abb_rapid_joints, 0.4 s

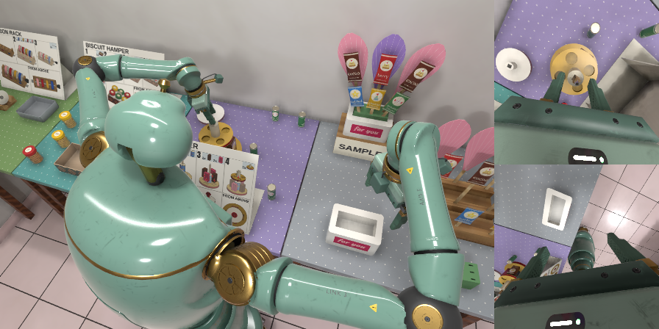R joints 143 69 -110 108 -118 133 -155, 412 -371 378, 0 0 -100, -58 -82 0, 110. L joints 124 65 -120 115 -105 76 -19, 477 288 216, 18 -18 -97, -71 -71 0, 45. Torso joints 294. Base. Camera -59 -420 1049, 42 44 -79, 66 -75 -6
T_ROB_R: MoveAbsJ [143.2,69.1,-110.5,108.4,-118.2,133.5,-154.9], vmax, fine, tool0;
T_ROB_R: g_MoveTo 110.0;
T_ROB_L: MoveAbsJ [124.4,64.9,-119.9,115.3,-105.4,76.3,-19.4], vmax, fine, tool0;
T_ROB_L: g_MoveTo 44.8;
Set_torso [294.0];
Set_base [0.0,0.0,0.0];

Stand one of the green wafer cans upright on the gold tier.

T_ROB_R: MoveAbsJ [143.2,69.3,-110.6,108.2,-118.2,133.4,-155.2], vmax, fine, tool0;
T_ROB_L: MoveAbsJ [124.5,64.5,-119.7,115.1,-105.3,76.5,-19.3], vmax, fine, tool0;
Set_base [0.7,-1.4,-0.4];
